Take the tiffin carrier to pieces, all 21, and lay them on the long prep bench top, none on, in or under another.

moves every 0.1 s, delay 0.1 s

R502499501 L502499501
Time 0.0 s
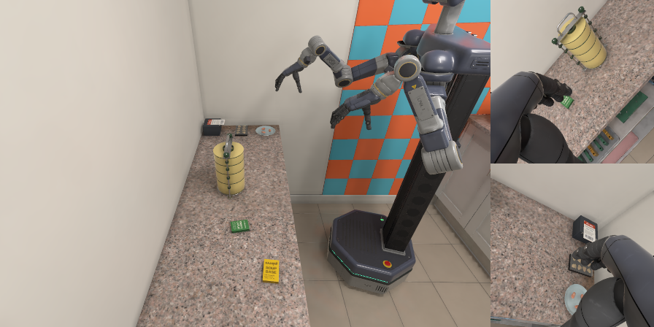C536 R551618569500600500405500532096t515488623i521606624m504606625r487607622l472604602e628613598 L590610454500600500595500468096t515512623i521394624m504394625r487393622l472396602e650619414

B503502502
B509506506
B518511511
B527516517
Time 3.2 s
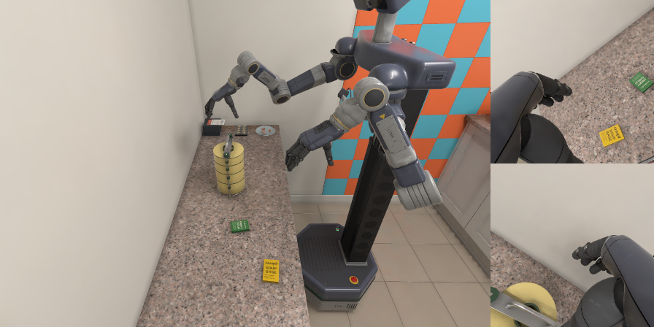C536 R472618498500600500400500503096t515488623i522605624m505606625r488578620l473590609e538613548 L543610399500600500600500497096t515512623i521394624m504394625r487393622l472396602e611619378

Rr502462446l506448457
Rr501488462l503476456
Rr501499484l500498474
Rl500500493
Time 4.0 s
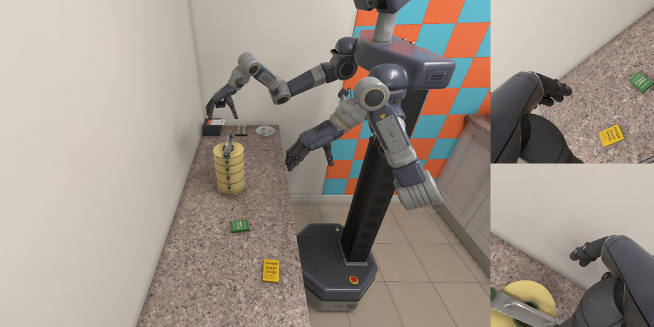C536 R473620500500600500401500513090t515495625i523599626m506601626r490540566l479539559e538614548 L543610399500600500600500497096t515512623i521394624m504394625r487393622l472396602e611619378

R503513516500516500500t500507501i500499500m500497500r500500499l500500499
R503513516500517500500t500526502i500493501m500488500r500500497l500500498
R503513516500517501500t500504500i500502498m500494500r500500501l500500501
R504513515500516500500t500496498i501500497m501496499l500500501
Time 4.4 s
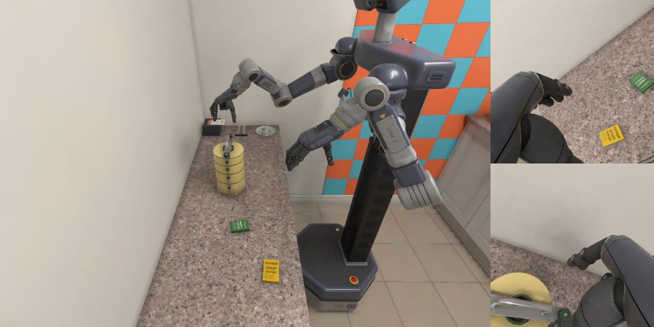C536 R474626507500600500407500538066t515510627i523590628m506592626r490540564l479539558e540618548 L543610399500600500600500497096t515512623i521394624m504394625r487393622l472396602e611619378

R504513515500516500500t500495498m501495500r500500502
R503512516500516500500t500504499i500495499m500495500
R503513516500516500500t500510500i500489500m500491500
R502513515500516500500t500506500i500495500m500496499r500500499
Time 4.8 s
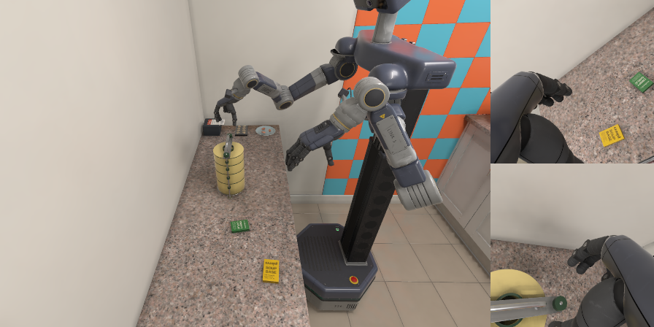C536 R475632513500600499420500560064t515508625i524587626m506587625r490540566l479539560e542621548 L543610399500600500600500497096t515512623i521394624m504394625r487393622l472396602e611619378

R503513515500517500500t501519498i499490499m500490498r500500497l500500498
R503512516501517500500t500503500i500496500m500495500r499500500l501500500
R504511516501515500500t500503500i500495500m500492501r500500501
R504511513500513500500t499501500i501496500m500496501l500500501e501501501
